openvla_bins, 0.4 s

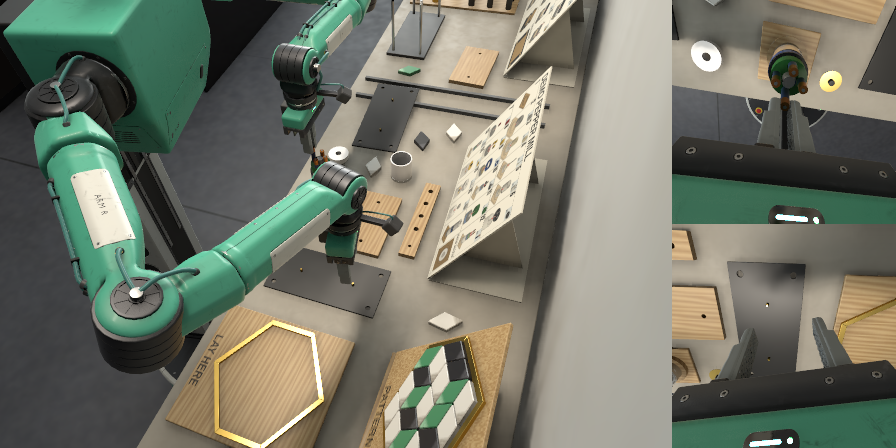R 24 74 1039, 9 63 77, -17 77 -62, 60. L -58 -173 1205, 9 63 77, -37 74 -57, 9. Base. Camera 975, -10 -64 -77

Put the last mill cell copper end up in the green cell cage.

128 128 128 128 128 128 139 128 136 138 128 128 128 0 128 128 128
